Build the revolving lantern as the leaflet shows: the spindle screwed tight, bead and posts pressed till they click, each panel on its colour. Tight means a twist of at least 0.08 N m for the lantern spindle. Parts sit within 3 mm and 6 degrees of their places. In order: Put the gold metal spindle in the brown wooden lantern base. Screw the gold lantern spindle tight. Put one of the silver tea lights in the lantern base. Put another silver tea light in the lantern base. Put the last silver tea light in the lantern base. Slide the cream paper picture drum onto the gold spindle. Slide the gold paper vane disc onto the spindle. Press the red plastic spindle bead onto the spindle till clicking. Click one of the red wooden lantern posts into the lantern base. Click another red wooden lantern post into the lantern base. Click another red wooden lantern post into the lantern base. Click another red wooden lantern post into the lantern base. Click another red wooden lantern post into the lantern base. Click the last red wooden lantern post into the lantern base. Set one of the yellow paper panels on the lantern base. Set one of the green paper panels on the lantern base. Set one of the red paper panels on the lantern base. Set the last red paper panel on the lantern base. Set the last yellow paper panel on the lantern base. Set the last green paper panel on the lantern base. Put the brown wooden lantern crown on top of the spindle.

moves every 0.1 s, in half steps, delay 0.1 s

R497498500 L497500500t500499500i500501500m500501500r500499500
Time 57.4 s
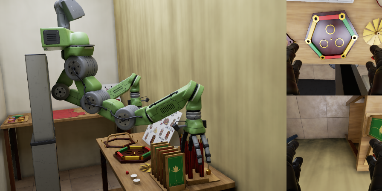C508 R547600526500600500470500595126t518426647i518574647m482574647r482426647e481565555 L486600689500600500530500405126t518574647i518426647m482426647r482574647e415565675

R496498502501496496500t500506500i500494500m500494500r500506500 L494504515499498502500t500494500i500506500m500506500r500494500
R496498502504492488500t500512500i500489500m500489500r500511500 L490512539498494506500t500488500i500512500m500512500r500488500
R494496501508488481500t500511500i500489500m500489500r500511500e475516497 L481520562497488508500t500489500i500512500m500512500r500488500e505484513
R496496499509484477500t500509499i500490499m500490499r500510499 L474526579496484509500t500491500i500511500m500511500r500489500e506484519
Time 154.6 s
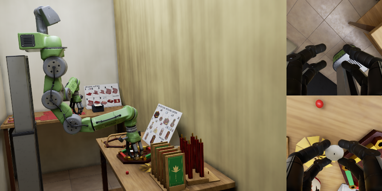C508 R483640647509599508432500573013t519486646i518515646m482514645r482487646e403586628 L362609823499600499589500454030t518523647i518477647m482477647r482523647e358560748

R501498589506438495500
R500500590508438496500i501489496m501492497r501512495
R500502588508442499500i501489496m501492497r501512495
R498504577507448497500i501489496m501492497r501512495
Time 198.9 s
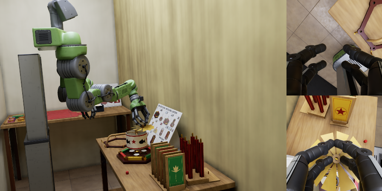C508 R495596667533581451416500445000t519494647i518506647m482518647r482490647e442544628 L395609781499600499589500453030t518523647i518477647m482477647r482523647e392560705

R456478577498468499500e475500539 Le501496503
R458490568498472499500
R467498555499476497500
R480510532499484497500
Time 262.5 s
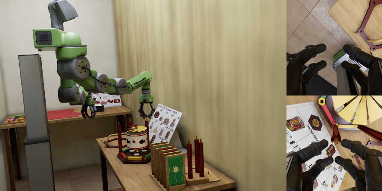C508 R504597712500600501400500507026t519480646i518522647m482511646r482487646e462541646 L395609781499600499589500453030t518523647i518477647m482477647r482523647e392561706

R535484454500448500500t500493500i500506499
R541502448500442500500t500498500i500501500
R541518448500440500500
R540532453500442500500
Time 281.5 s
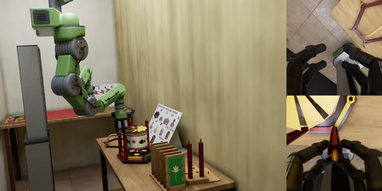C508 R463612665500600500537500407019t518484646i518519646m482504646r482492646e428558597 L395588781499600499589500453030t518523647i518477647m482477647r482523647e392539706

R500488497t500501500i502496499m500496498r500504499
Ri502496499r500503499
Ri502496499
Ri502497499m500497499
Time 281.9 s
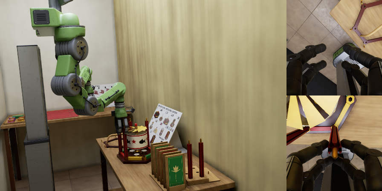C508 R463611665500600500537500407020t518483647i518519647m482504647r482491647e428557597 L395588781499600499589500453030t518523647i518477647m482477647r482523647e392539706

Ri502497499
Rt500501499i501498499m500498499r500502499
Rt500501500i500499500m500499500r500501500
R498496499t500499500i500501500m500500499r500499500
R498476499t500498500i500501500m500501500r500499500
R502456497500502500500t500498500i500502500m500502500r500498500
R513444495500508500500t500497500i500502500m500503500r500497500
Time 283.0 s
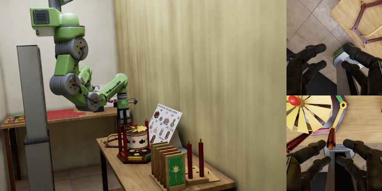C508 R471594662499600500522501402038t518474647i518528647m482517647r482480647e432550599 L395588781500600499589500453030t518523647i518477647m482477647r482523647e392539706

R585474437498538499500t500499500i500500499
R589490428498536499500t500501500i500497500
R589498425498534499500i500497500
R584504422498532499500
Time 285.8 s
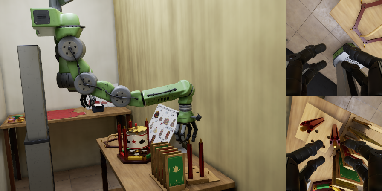C508 R548607590500600500425500434035t518475647i518526647m482526647r482475647e472546585 L395588781499600499589500453030t518523647i518477647m482477647r482523647e392539706

R500516497t500506500i500495500m500494500r500506500
R500510497t500506500i500495500m500494500r500506500
Rt500506500i500495500m500494500r500506500
Rt500506500i500495500m500494500r500506500
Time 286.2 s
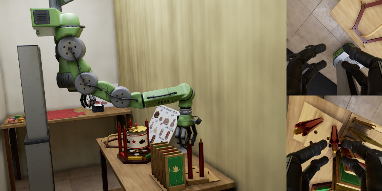C508 R548610590499600500424500435022t518482647i518520647m482519647r482482647e472547585 L395588781499600499589500453030t518523647i518477647m482477647r482523647e392539706

Rt500506500i500495500m500494500r500506500
Rt500500499i500499500m500494500r500506500
Rm500494499r500506499
Ri500499499m500494500r500506500
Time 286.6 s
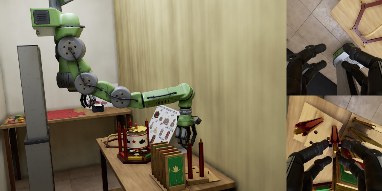C508 R548610590500600500424500435021t518483647i518520647m482512647r482489647e472547585 L395588781499600499589500453030t518523647i518477647m482477647r482523647e392539706

Rm500495500r500506500
R498500499m500495500r500505500
Rt500502499i500495498m500497498r500503498
Rt500508497i500487495m500490494r500510494
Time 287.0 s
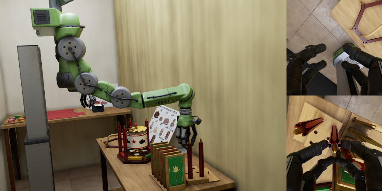C508 R548610590500600500424500435021t518483646i518519647m482507647r482494647e472547585 L395588781499600499589500453030t518523647i518477647m482477647r482523647e392539706

Rt500513495i500480492m500482490r500518490
Rt500515494i500479491m500481489r500519489
Rm500481490
Ri500480492
Rr500518490
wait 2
R498490499
R498480499
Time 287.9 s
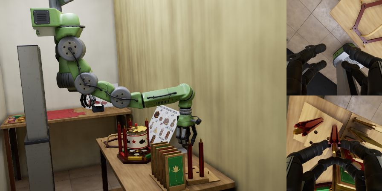C508 R548610590500600500424500435017t518484646i518517646m482506645r482495645e472547585 L395588781499600499589500453030t518523647i518477647m482477647r482523647e392539706

R500468497
R500460497
R500456497
R498462499
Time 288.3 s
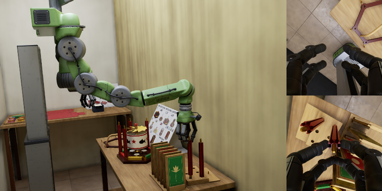C508 R549603590500600500424500435017t518484646i518517646m482506645r482495645e472545585 L395588781499600499589500453030t518523647i518477647m482477647r482523647e392539706

R498476499
hold
hold
hold
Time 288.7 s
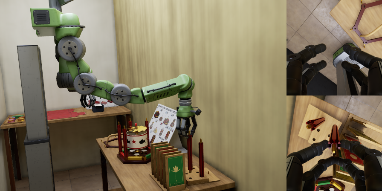C508 R549599590500600500424500435017t518484646i518517646m482506645r482495645e472544585 L395588781499600499589500453030t518523647i518477647m482477647r482523647e392539706

R492498521500514500500
R486496549500528500500
R474496572500542500500
R467496586500552500500
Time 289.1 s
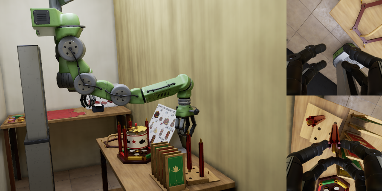C508 R547598597500600500416500446017t518484646i518517646m482506645r482495645e470545589 L395587781499600499589500453030t518523647i518477647m482477647r482523647e392539706

R463496596500558500500
R462496603500560500500
R461500605502560501500
R463500606503560500500
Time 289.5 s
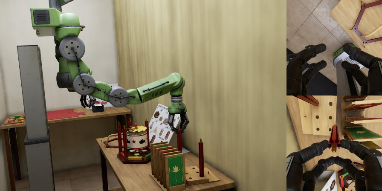C508 R539598618500600500401500486017t518484646i518517646m482506645r482495645e466548597 L395588781499600499589500453030t518523647i518477647m482477647r482523647e392539706

R463500606500560500500
R464498604500560500500
R465496603503560499500
R465496603503560499500
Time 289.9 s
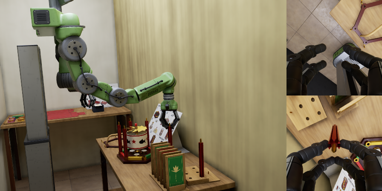C508 R532598641501600499404501530017t518484646i518517646m482506645r482495645e464549607 L395588781499600499589500453030t518523647i518477647m482477647r482523647e392539706

R464494601502560501500
R464492597502560501500
R461494597503560499500
R460496596503560499500
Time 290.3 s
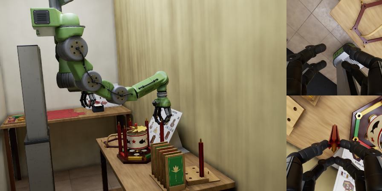C508 R524597663500600499427501568017t518484646i518517646m482506645r482495645e464547618 L395588781499600499589500453030t518523647i518477647m482477647r482523647e392539706

R463500589503556499500
R469502573501548498500
R479510548502532501500
R491514528502518501500
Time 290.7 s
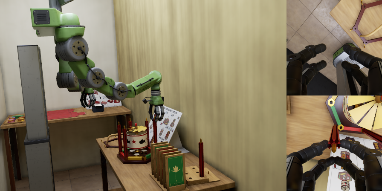C508 R517598682501600499457501590017t518484646i518517646m482506645r482495645e463543627 L395588781499600499589500453030t518523647i518477647m482477647r482523647e392539706

R497512515503510500500
R500508507503506500500
R499504502
hold
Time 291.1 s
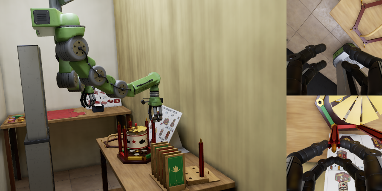C508 R516601685500600500464500593017t518484646i518517646m482506645r482495645e463542628 L395588781499600499589500453030t518523647i518477647m482477647r482523647e392539706

R498498499
R498498499
hold
hold
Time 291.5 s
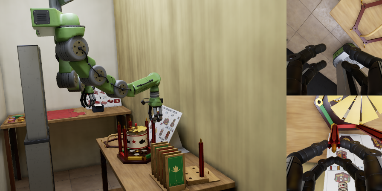C508 R516601686500600500463500593017t518484646i518517646m482506645r482495645e463542629 L395588781499600499589500453030t518523647i518477647m482477647r482523647e392539706

R503502492500502500500
R505506489
R504508491t500515494i500481493
R501508496
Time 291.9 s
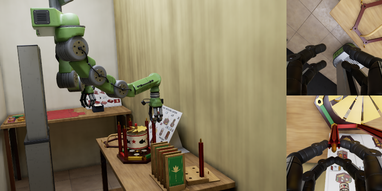C508 R517602685500600500464500593017t518484646i518517646m482506645r482495645e464542628 L395588781499600499589500453030t518523647i518477647m482477647r482523647e392539706

R498508499
R497508498
R497512498
R497516498
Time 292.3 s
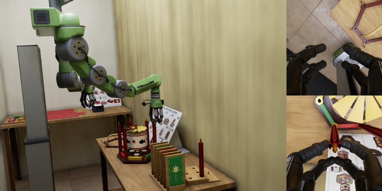C508 R517603685500600500464500593017t518485646i518518646m482506645r482495645e464542628 L395588781500600499589500453030t518523647i518477647m482477647r482523647e392539706

R495520497
R493524495
R497520498
R496520495
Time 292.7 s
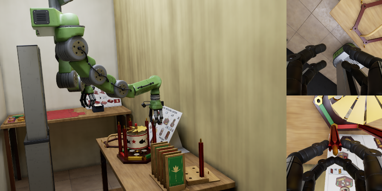C508 R517606685500600500464500593017t518485646i518518646m482506645r482495645e464542629 L395588781499600499589500453030t518523647i518477647m482477647r482523647e392539706

R496516495
R498514496
hold
R498506496
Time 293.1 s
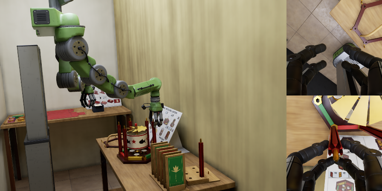C508 R517609685500600500464500593016t518485646i518518646m482506645r482495645e464542629 L395588781500600499589500453030t518523647i518477647m482477647r482523647e392539706

hold
hold
Rt500515493i500477490m500480489r500520488
R498504496i500476490m500479489r500521488
R498498496
R497492498
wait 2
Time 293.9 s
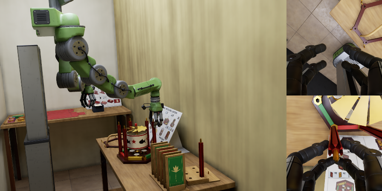C508 R517608685500600500464500593016t518485646i518518646m482506645r482495645e464543628 L395588781499600499589500453030t518523647i518477647m482477647r482523647e392539706

R498496496
hold
hold
R497498501
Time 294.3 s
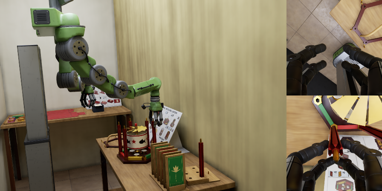C508 R517608685500600500464500593016t518485646i518518646m482506645r482495645e464543628 L395588781499600499589500453030t518523647i518477647m482477647r482523647e392539706

R495498504
R495500504
R497504500
R500508497
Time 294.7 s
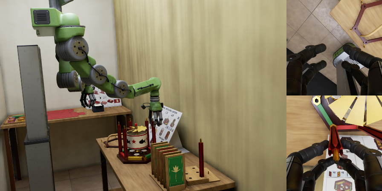C508 R516608686500600500464500593016t518485646i518518646m482506645r482495645e464542629 L395588781499600499589500453030t518523647i518477647m482477647r482523647e392539706

R499508494
R497508493
R499508492
R500510490
